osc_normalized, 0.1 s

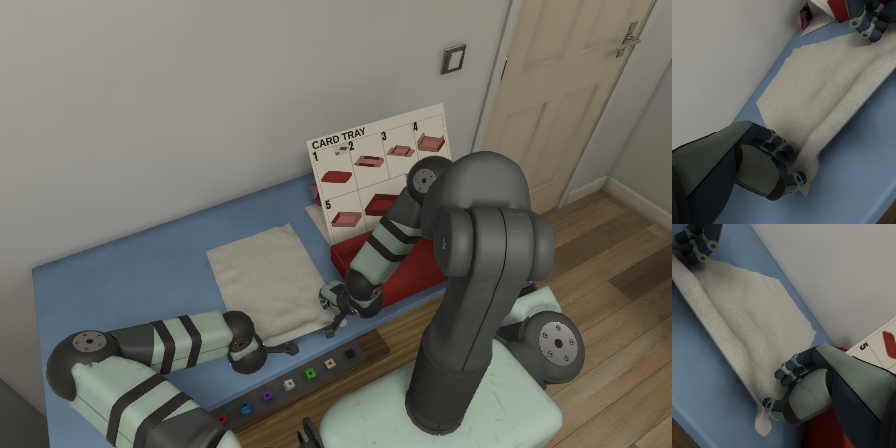R 452 -66 14, 9 0 -100, 99 9 9, 27, tips 12 18 104, 18 57 105, 3 57 105, -11 58 102. L 451 136 14, 9 -1 -100, -99 8 -9, 25, tips 13 -19 104, 18 -57 105, 4 -57 105, -11 -57 102. Base. Camera -87 206 911, 62 -33 -71, -47 -88 0

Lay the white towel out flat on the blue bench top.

[-0.003, -0.001, 0.000, 0.000, 0.000, 0.000, -0.03, 0.003, -0.011, -0.002, 0.000, 0.008, 0.000, 0.000, 0.010, 0.000, 0.000, 0.009, 0.000, -0.005, -0.001, 0.001, 0.000, 0.000, 0.000, -0.03, -0.002, 0.011, 0.000, 0.000, -0.009, 0.000, 0.000, -0.011, 0.000, 0.000, -0.010, 0.000, 0.000, 0.000, 0.000]
